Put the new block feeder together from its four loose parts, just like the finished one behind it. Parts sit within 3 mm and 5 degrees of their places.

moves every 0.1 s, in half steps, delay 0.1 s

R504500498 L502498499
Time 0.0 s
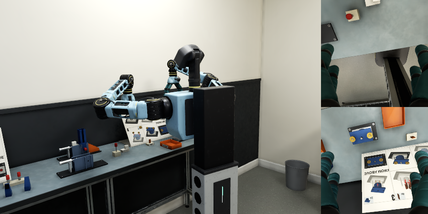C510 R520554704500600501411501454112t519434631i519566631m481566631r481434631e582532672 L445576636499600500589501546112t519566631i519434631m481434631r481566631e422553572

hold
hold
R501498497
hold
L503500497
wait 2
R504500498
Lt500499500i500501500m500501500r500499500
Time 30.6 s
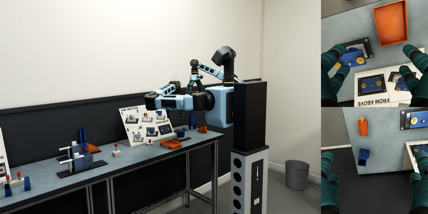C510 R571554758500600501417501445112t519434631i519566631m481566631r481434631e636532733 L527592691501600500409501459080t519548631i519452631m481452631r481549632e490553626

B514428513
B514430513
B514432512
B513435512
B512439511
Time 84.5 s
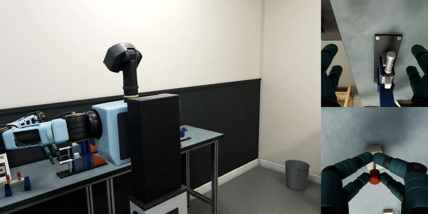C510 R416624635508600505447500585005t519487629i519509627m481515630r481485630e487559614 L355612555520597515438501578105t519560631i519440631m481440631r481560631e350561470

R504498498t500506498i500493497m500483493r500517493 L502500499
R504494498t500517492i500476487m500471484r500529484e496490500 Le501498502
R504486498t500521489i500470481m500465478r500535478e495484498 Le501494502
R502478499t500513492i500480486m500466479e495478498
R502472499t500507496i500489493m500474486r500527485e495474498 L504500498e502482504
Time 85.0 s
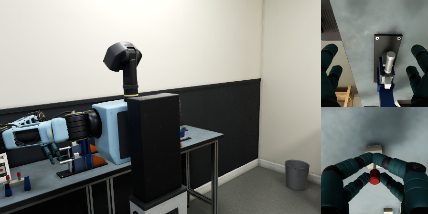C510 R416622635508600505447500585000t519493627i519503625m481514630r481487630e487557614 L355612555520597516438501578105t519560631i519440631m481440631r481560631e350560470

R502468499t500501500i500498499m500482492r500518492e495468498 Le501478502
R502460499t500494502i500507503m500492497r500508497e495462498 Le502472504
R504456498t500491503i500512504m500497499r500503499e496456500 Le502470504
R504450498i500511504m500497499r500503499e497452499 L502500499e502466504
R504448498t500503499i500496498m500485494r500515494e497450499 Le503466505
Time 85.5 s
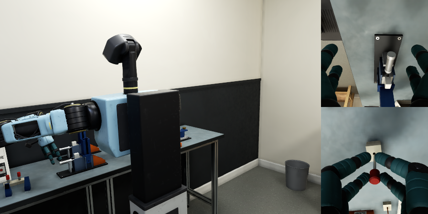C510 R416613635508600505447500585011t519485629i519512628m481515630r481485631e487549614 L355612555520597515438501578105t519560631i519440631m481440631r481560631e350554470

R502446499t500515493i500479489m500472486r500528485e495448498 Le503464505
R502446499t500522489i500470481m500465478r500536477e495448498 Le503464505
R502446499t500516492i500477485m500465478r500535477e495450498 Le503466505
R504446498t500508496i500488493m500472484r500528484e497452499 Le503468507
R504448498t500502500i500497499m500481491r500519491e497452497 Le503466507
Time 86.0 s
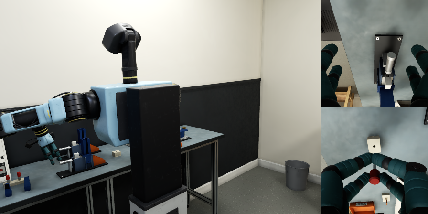C510 R416602635508600505447500585000t519493626i519503624m481514630r481487630e487537614 L355612555521597515438501578105t519560631i519440631m481440631r481560631e351547471

R504452498t500495502i500506503m500490496r500510496e495452498 Le504466509
R502458499t500491504i500513505m500498499r500503499e495456498 L502496499e503470507
R502462499t500492503m500497499r500503499e495462498 Le503476507
R502468499t500503499i500497498m500485494r500515494e495470498 Le503480505
R504474498t500515492i500478488m500472485r500528485e497478499
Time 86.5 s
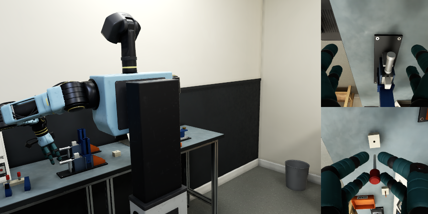C510 R416593635508600505447500585011t519485630i519513629m481515630r481486631e487528614 L355612555521597515438501578105t519560631i519440631m481440631r481560631e352541472

R504482498t500522488i500469481m500464478r500536477e499486498
Rt500515491i500477485m500465478r500535477
Rt500508496i500487492m500472484r500529483
Rt500502500i500496498m500480491r500520490
Rt500496502i500505502m500489496r500511495
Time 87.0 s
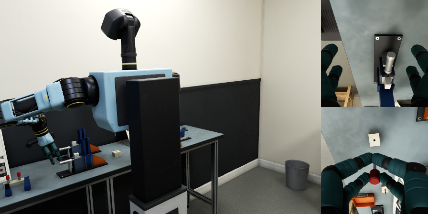C510 R416591635508600505447500585000t519492627i519503625m481514630r481486631e487526614 L355612555520597515438501578105t519560631i519440631m481440631r481560631e352539472

Rt500491504i500513505m500498499r500503499
hold
Rt500502499i500498499m500486494r500514494
R505502491496500502500t500515493i500480490m500473486r500527486
R510508482492500502500t500522488i500470481m500464478r500535477
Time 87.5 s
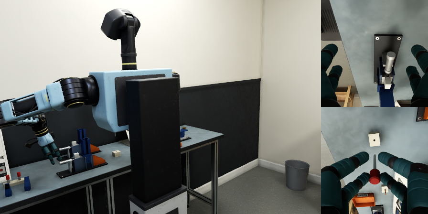C510 R416591635508600504447501585000t519490628i519506626m481514630r481486630e487526614 L355612555520597515438501578105t519560631i519440631m481440631r481560631e352539472

R518516467484498503500t500516491i500477485r500535477
R524522456477498506500t500508496i500487492m500471484r500529484 L504498498
R530528445469500510500t500502499i500496498m500480490r500520490
R531530437466500511500t500495502i500505502m500489496r500511495
R529534434463502515500t500490504i500513505m500498499r500503499
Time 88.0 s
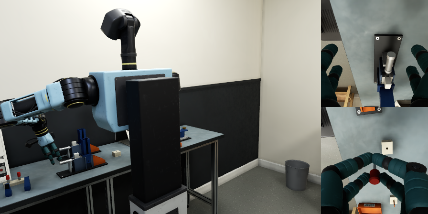C510 R420596625503599488446512583000t519491627i519504625m481514630r481486630e494531616 L355612555520597516438501578105t519560631i519440631m481440631r481560631e352539472

R523534435464504518500
R518534439465508520500t500503499i500497499m500485494r500515494
R515530442467510524500t500516492i500479488m500471485r500528485
R510530445468512526500t500522488i500470481m500464478r500536477
R504528447471514529500t500516491i500477485r500535477
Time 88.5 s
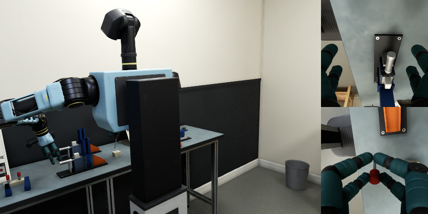C510 R423603612487593465447524582000t519493626i519503624m481514630r481486630e506538616 L355612555520597515438501578105t519560631i519440631m481440631r481560631e352539472

R500528452474516530500t500508496i500487493m500472484r500529483
R497526455477518531500t500502499i500496498m500480490r500521490
R496524458478520530500t500496502i500505502m500489495r500511495
R495522460480522529500t500490504i500513505m500498499r500503499
R492520464483524530500
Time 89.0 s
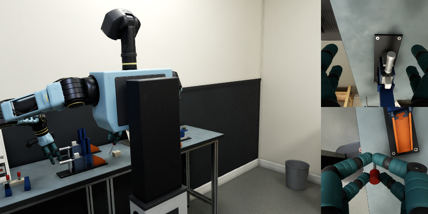C510 R422609602463580454453527584002t519488628i519507626m481515630r481486631e516545613 L355612555520597515438501578105t519560631i519440631m481440631r481560631e352539472

R491518467486526531500t500502499i500497499m500485494r500515494
R492516468487526530500t500516492i500478488m500471485r500529484
R493514470489528529500t500522489i500470481m500464478r500536477
R491514471491528528500i500478485r500535477
R489516472493530528500t500509496i500488493m500471484r500529483
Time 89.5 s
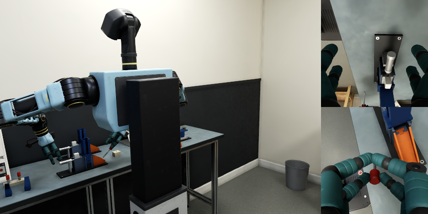C510 R419612596438566457464525590000t519493626i519503624m481514630r481487630e526550610 L355612555520597515438501578105t519560631i519440631m481440631r481560631e352539472

R488518468495530527500t500502499i500496498m500480490r500520490
R488518468496532526500t500496503i500505503m500489496r500511496
R489516467498532525500t500490504i500513505m500498499r500503499e517518485
R490514463498534525500r500503499e507510492
R490512458498532525500t500503499i500497499m500485494r500515494e479482516
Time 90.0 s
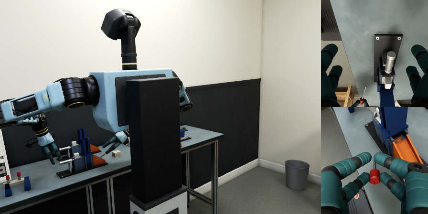C510 R416615590419552472481523596011t519484630i519512628m481516631r481485631e530554606 L355612555520597515438501578105t519560631i519440631m481440631r481560631e352539472

R492514459500534524500t500516492i500479488m500471485r500529484e458472528
R495516465501534522500t500522488i500470481m500464478r500536477e453484522
R498520468504536518500t500515491i500478485r500535477e462512504
R497518464504536518500t500508496i500487492m500471483r500529483
R498516461506536517500t500502500i500495498m500479490r500521490
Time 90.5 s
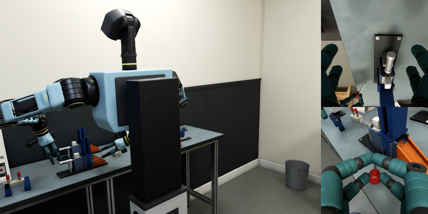C510 R414618583408538494502520598000t519493626i519503624m481514630r481487630e523554609 L355612555520597515438501578105t519560631i519440631m481440631r481560631e352539472

R498512461506536517500t500496502i500504502m500489495r500512495
R498512461508538516500t500490504i500513505m500498499r500503499
R497512464508538516500
R498512466508538514500t500501500i500499500m500486495r500513495
R498510468508538514500t500515493i500480490m500473486r500527486
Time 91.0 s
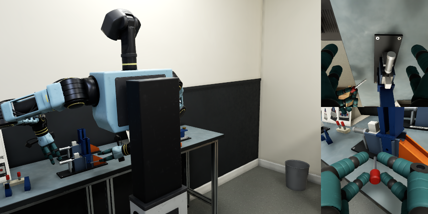C510 R413621576406526521526517595012t519484630i519513628m481515630r481486631e517567601 L355612555520597515438501578105t519560631i519440631m481440631r481560631e352539472

R498510468509538511500t500522488i500470481m500464478r500535477
R496508471511538510500t500517491i500476484r500535477
R493508475510540508500t500509495i500487491m500470483r500529482
R491508476511540506500t500503499i500495498m500479490r500521489
R489508476512540503500t500496502i500504502m500488495r500512495
